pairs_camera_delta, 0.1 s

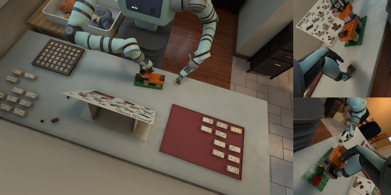R -7 -164 856, -15 37 92, 98 19 9, 29, tips 13 18 105, 18 59 105, 3 60 105. L 221 -126 948, -9 41 91, 72 -60 34, 25, tips 13 -14 104, 12 -65 105, 5 -37 62. Base. Camera 1597, 6 -39 -92

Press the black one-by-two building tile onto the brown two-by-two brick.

R: position x=-2 y=+3 z=+6 rotation rx=+0.0 ry=+1.0 rz=-0.4 grip=+2 thumb thumb_x=+0 thumb_y=+0 thumb_z=+0 index index_x=+0 index_y=+3 index_z=+1 middle middle_x=+0 middle_y=+0 middle_z=+0 | L: position x=+0 y=+0 z=+0 grip=-1 thumb thumb_x=-1 thumb_y=+0 thumb_z=+0 index index_x=+0 index_y=+0 index_z=+0 middle middle_x=+0 middle_y=+0 middle_z=+0
